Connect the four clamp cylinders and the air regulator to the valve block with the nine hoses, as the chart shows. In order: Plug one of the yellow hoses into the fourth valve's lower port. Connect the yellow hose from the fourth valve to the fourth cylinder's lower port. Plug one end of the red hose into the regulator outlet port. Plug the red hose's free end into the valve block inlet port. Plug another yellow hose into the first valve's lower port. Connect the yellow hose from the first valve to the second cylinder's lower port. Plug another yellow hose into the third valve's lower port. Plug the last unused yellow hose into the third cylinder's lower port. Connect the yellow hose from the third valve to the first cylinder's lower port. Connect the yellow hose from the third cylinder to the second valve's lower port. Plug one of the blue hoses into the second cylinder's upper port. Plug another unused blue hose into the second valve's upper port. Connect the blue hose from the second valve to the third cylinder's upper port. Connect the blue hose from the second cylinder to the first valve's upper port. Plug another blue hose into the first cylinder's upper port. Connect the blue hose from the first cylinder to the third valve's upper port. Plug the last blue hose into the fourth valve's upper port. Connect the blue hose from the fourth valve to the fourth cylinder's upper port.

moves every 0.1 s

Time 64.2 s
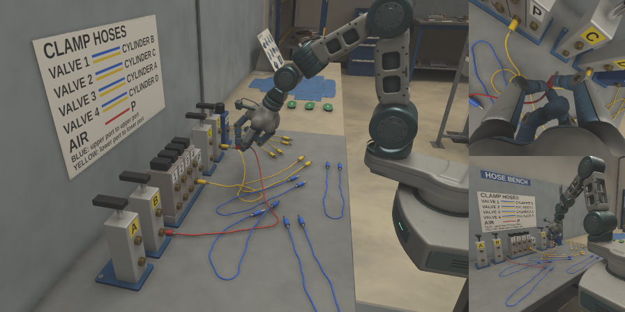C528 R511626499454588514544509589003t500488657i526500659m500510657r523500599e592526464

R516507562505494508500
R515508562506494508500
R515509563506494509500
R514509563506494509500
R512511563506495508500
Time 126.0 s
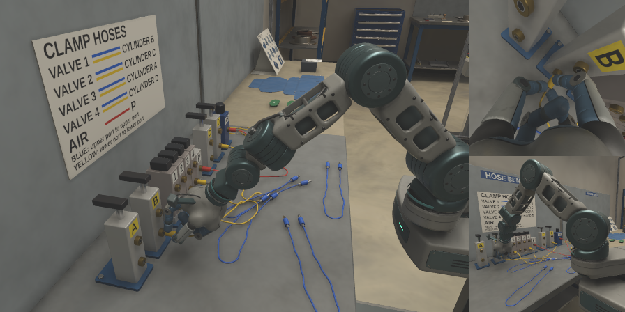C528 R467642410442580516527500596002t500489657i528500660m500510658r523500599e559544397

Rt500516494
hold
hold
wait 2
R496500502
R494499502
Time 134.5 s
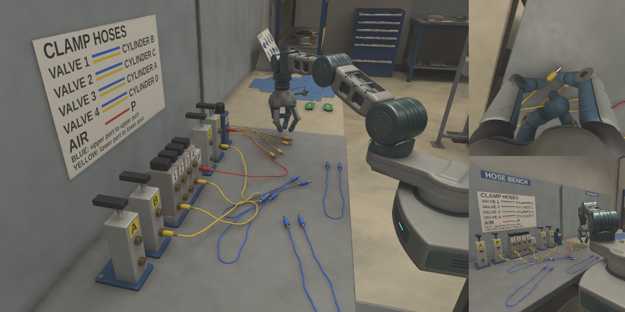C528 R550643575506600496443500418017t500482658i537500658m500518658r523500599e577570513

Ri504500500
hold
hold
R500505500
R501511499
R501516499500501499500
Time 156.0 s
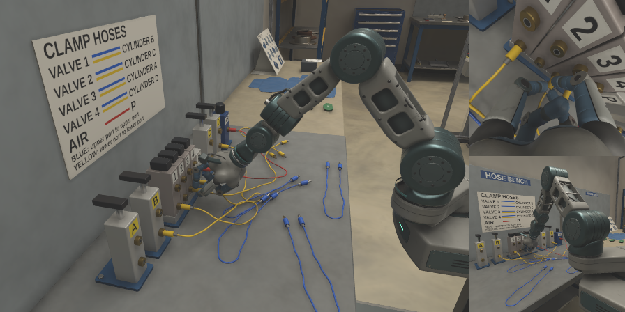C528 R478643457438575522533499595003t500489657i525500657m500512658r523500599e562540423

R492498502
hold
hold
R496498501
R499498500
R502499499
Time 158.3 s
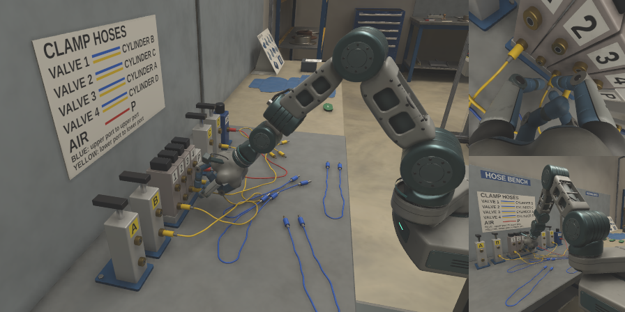C528 R479642457437575522533500595017t500482657i525500657m500518657r523500599e563540423

R513477499500498499500
R523467508504492495500
R531466522509485490500
R534473534513478486500
R534483542514473483500
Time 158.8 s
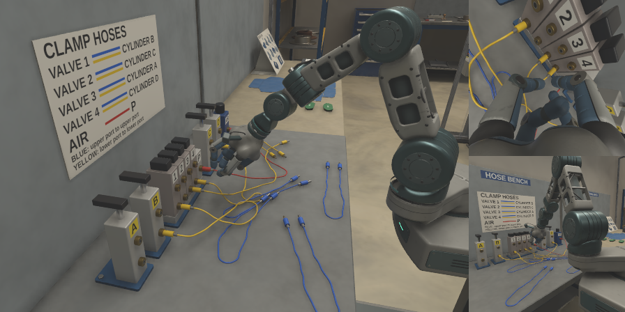C528 R493627466444581519507482598017t500482657i525500657m500518657r523500599e576530423

R531491547514470482500
R530495549513468483500
R530496548512467483500
R529498548511467483500
R529500548510466484500
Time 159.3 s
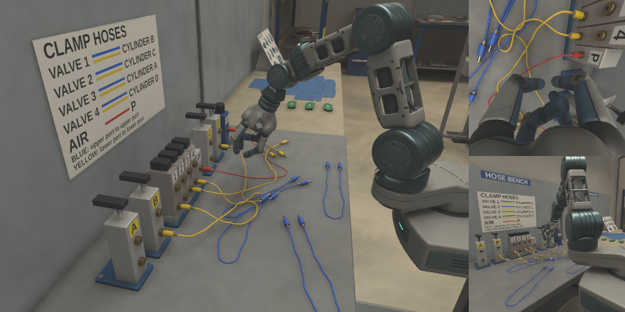C528 R509625491462592511446468578017t500482657i525500657m500518657r523500599e578529437

R529501548508466485500e495508535
R529502547506466486500e494511536
R529503547505465487500
R529505547504465487500
R529506547503464488500
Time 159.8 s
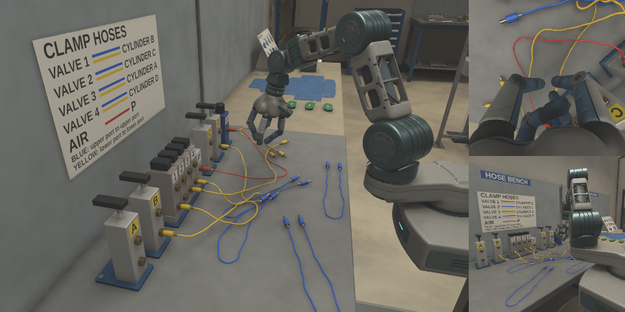C528 R525627515481598502405482526017t500482657i525500657m500518657r523500599e575535457

R528507546501464489500
R529509547500464489500
R529514547499464490500
R527518544498465491500
R520523533498474493500
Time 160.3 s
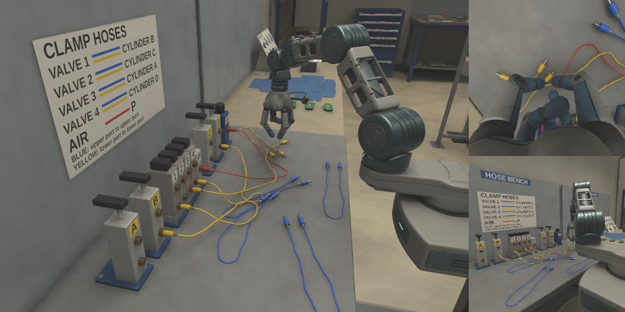C528 R541634539501600493407498463017t500482657i525500657m500518657r523500599e573545481

R512527520499484496500
R505525508500492498500
R501518502
R499509500
R499503499
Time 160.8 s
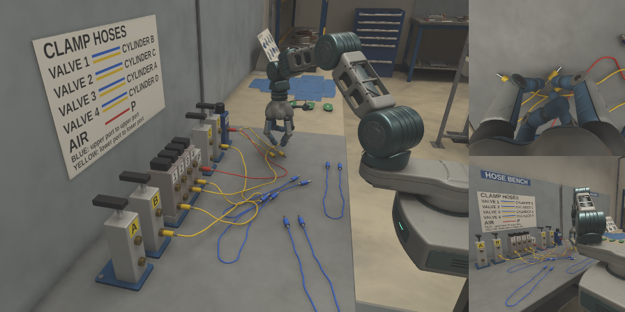C528 R543643542504600492411500454017t500482657i525500657m500518657r523500599e571551488

hold
hold
Ri507500499
hold
Ri508500499
Ri510500500
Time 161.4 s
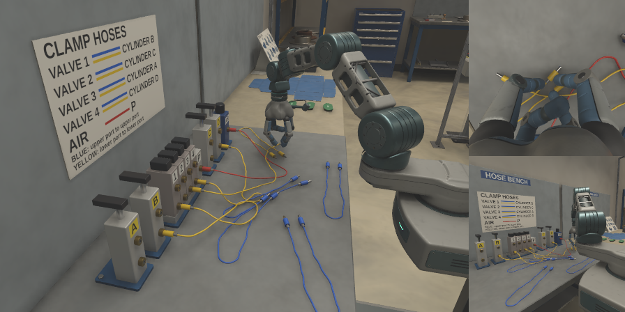C528 R543643542504600493411500454017t500482657i531500656m500518657r523500599e571551488

Ri510500501
hold
hold
hold
hold
R500505499500497500500
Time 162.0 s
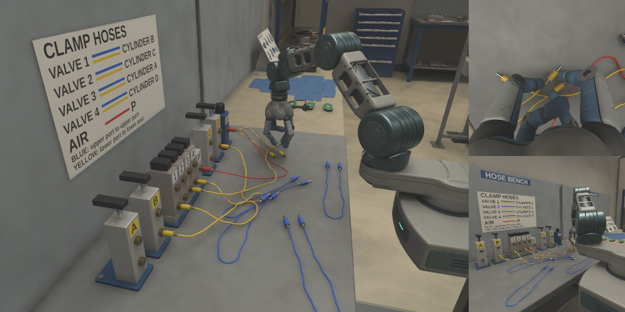C528 R543643542504600493411500454017t500482657i541500657m500518657r523500599e571551488

R500511497500495500500
R500516497500494500500
R500517498500495500500
R500514499
R500510499
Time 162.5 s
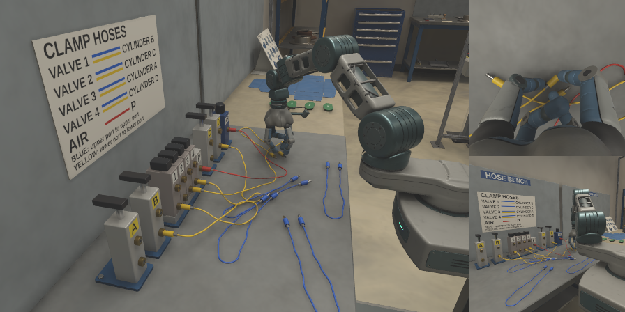C528 R543650541505600493415500447017t500482657i541500657m500518657r523500599e570553489

R500506500
R500503500
hold
hold
Rt500506500i499500501m500494500
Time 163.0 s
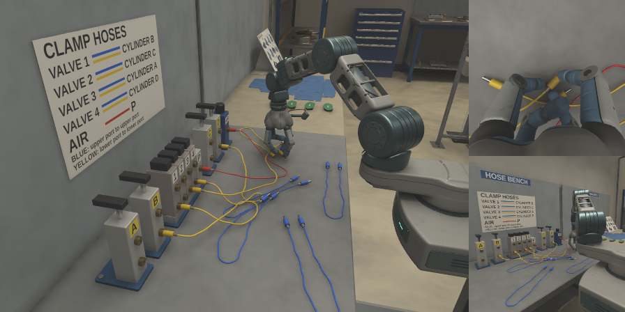C528 R543652541505600493415500447017t500482657i541500657m500518657r523500599e570553489

R500502500i498500501
Rt500505500m500494500
Ri498500501m500493499
Rt500502500m500493499
Rt500503499m500492497
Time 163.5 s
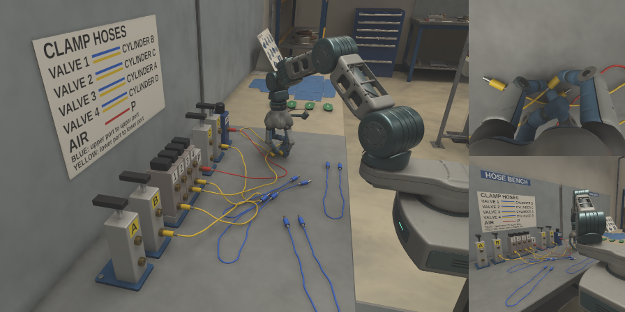C528 R543651541505600492415500447005t500487658i541500658m500511658r523500599e570553489

Rt500505499i499500500m500490496
Rt500506498i499500499m500488494
Rt500507497i499500498m500487493
Rt500509495i500500498m500488494
hold
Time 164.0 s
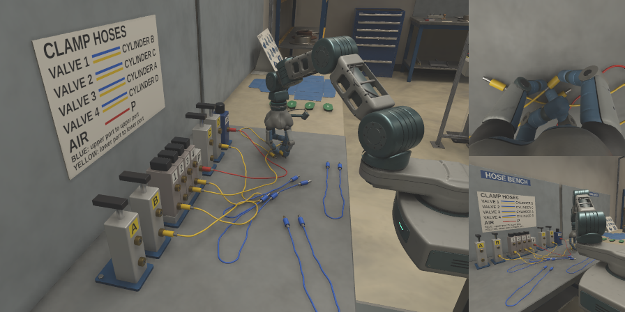C528 R543652541505600493415500447003t500487659i541500657m500509658r523500599e570554489

hold
hold
R499500500t500501498i498500502m500497497
R499499500t500502498i495500502
R500497500t500504498i494500502
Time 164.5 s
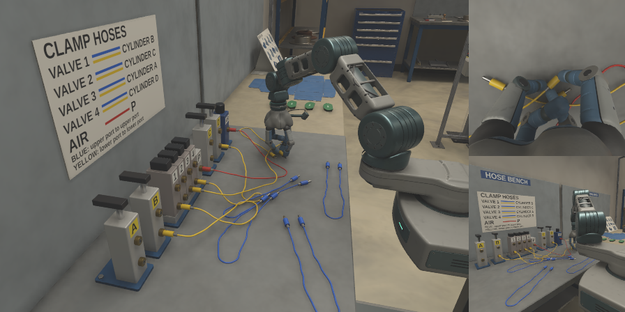C528 R543652541505600493415500447004t500487658i541500658m500510657r523500599e570553489

R500492500t500506498m500494496
R500481500t500507497i497500500m500492495
R500470500t500507497i500500499m500489494
R500471500
R500478500
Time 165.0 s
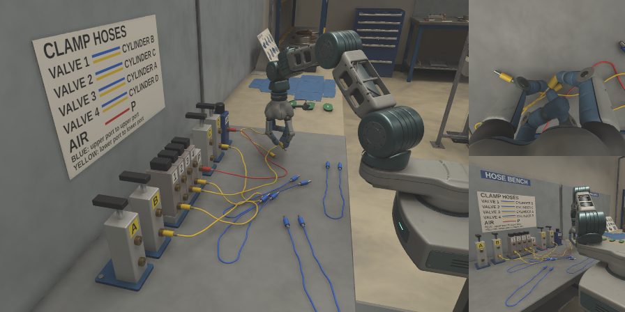C528 R543641541504600493415500447003t500488658i538500658m500510657r523500599e571549487

R500489500
R500496500
hold
hold
Rt500501500i492500501m500496499
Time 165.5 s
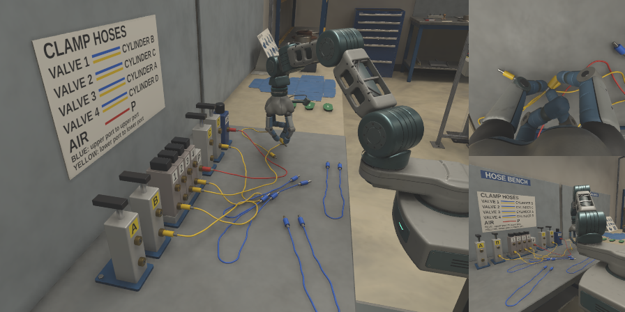C528 R543638541505600493415500447003t500488658i538500658m500510657r523500599e571548486

Ri493500501m500493498
Rt500502499i492500500m500492498
Rt500504498i491500499m500491497
Rt500506497i491500499m500489495
Rt500508495i491500499m500489493
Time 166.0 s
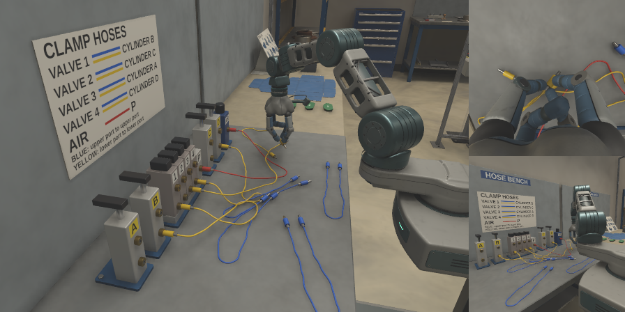C528 R543638541505600493415500447003t500486659i526500658m500509658r523500599e572548486

Rt500509494i491500499m500491495
hold
hold
hold
R500487500e500499496
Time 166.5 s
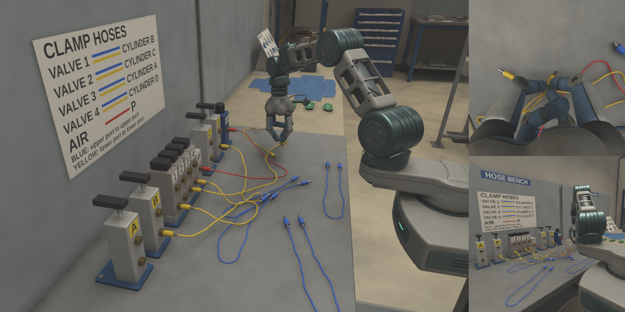C528 R543638541505600493415500447003t500488657i520500658m500510658r523500599e572548486

R498474498500502501500
R494467491501513504500
R489470485503526507500
R486479480503534509500
R484490477501537511500
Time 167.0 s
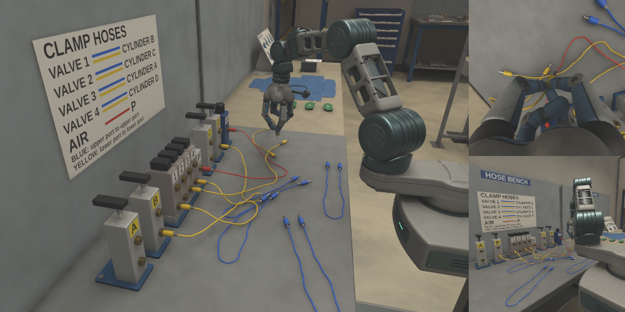C528 R537624534492600498402492482003t500488657i520500658m500510658r523500599e575541477

R484497478499538512500
R484500479497538513500
R484501478496537514500
R484502478495537514500
R484503478493536514500
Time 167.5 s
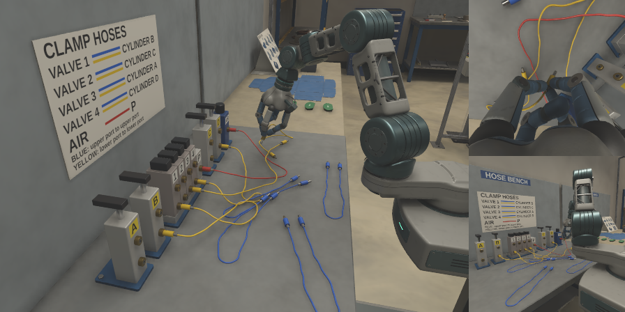C528 R528624523470595506418471548003t500488657i520500658m500510658r523500599e580534464

R484504478491535515500
R484505478489535516500
R484506478488535516500
R484507478487533517500
R484507478485532518500
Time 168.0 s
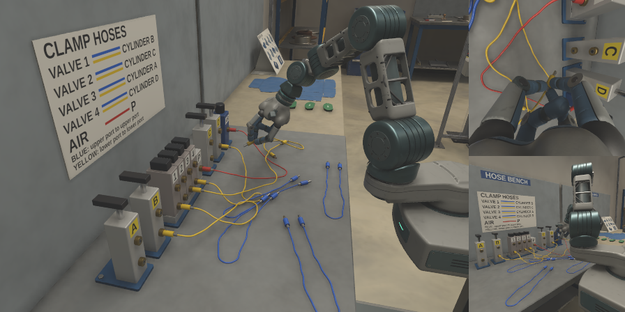C528 R518627512448585512472470591003t500488657i520500658m500510658r523500599e582532455

R484508479483531518500
R483511479482530518500
R483519479483527517500
R484525483484523515500
R479526493490514509500e486518512
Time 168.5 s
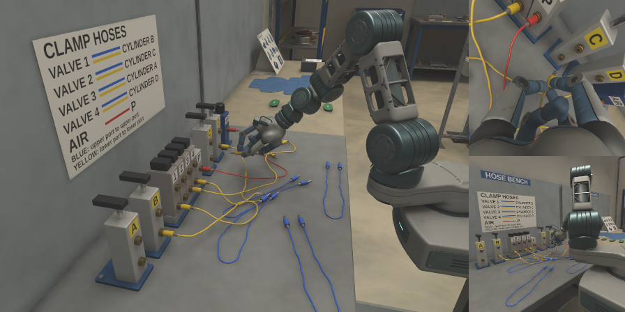C528 R509636502433572518525499597003t500488657i520500658m500510658r523500599e580534454

R475524502
R477517505
R484510505
R492504503
hold
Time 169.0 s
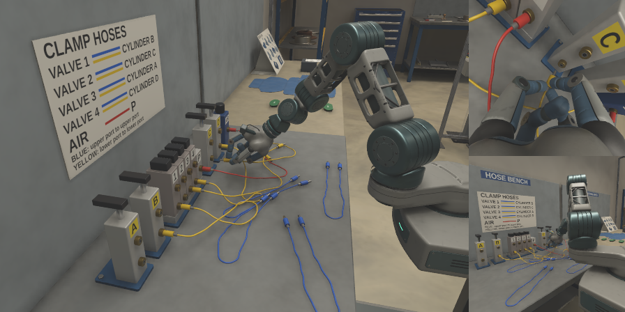C528 R500642504432571518526500597003t500488657i520500658m500510658r523500599e573541459

hold
R500500500500500501500
hold
hold
R495500501500504500500
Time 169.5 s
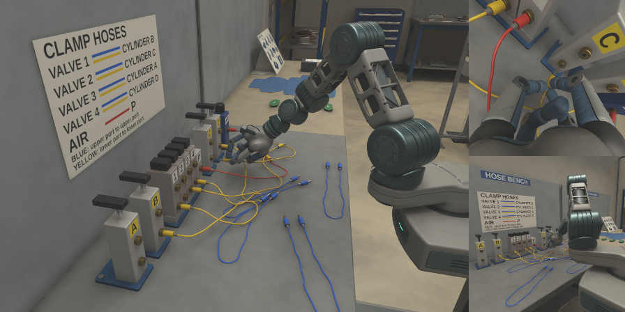C528 R500642504432571519527500596003t500488657i520500658m500510658r523500599e573541459

R491500502501508500500
R491500500501507501500
R495500501500505501500
R498500501
hold
